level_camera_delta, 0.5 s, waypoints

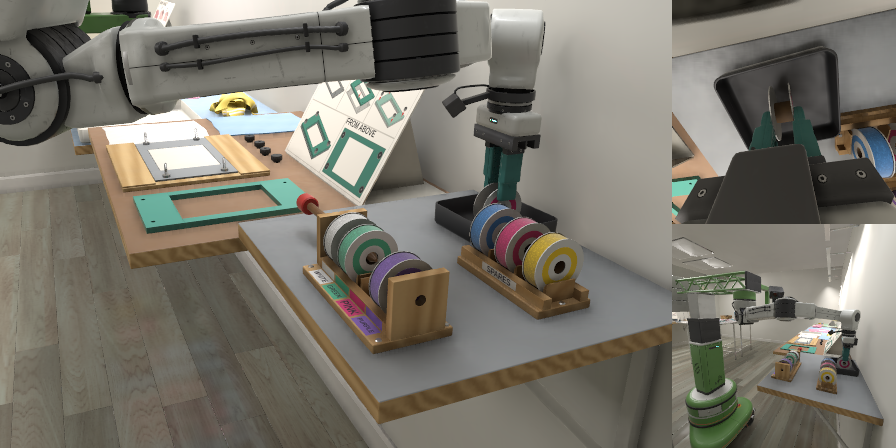R 253 313 940, -1 100 0, 40 0 -92, 24. Camera 383, 0 37 93, 100 -1 0

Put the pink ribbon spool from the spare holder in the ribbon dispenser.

R500500500500500500516
